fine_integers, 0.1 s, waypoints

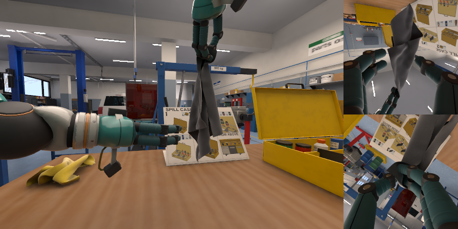R 561 -13 1268, 77 -3 -64, -45 69 -57, 0, tips 0 -7 145, 12 2 146, -12 3 147. L 472 90 1052, 73 -67 -12, 68 74 1, 51, tips 0 34 145, 12 -33 147, -12 -33 147. Base. Head 12 3. Camera 197 19 1108, 98 21 -5, 21 -98 0
56090,-1261,126822,-8928,21304,-4617,0,0,-694,14544,1152,172,14634,-1151,278,14727,47228,9022,105219,6292,16000,-5496,5050,0,3436,14542,1151,-3342,14655,-1152,-3307,14679,0,0,0,2090,528

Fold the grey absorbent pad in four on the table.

56575,-692,126628,-7773,21684,-4674,0,0,915,13705,1152,-1090,14025,-1151,-1068,13981,47425,8789,105231,5826,15998,-5120,4994,0,3464,14546,1151,-3333,14662,-1151,-3271,14693,-1,0,-5,2079,552
